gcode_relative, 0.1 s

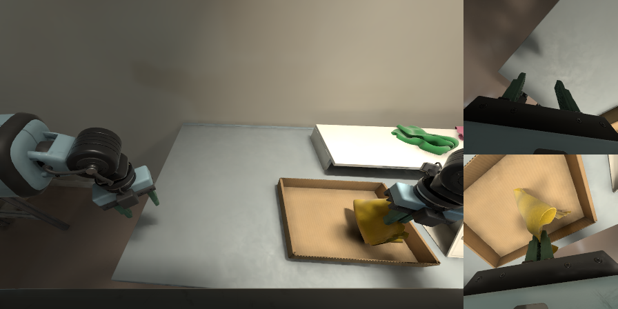R 343 -423 138, 0 0 -100, -34 -94 0, 3. L 376 243 153, 0 0 -100, 50 -87 0, 60. Base. Head 0 46. Camera 165 0 571, 70 0 -72, 0 -100 0

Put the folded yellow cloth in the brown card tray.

T1 G91 G1 X4.5 Y1.3 Z-2.0 A0.0 B0.0 C0.0 S0.0
